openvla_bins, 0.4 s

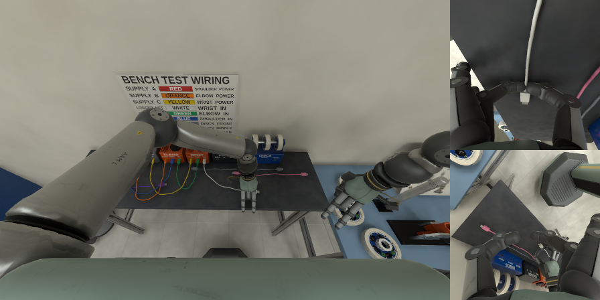R 401 177 549, -17 58 80, -59 59 -55, 15, tips 0 -17 129, 23 103 129, 0 16 131, -23 101 131. L 121 206 735, 16 68 72, 17 -74 65, 0, tips 0 10 127, 23 -92 138, 0 -6 129, -23 -90 140. Base. Head 0 51. Camera 702, 0 -63 -78

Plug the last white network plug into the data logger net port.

128 128 128 128 128 128 30 128 128 128 128 128 128 128 128 128 128 128 128 128 126 125 128 128 128 0 128 127 127 128 130 129 128 128 128 128 129 129 128 128 128 128 128
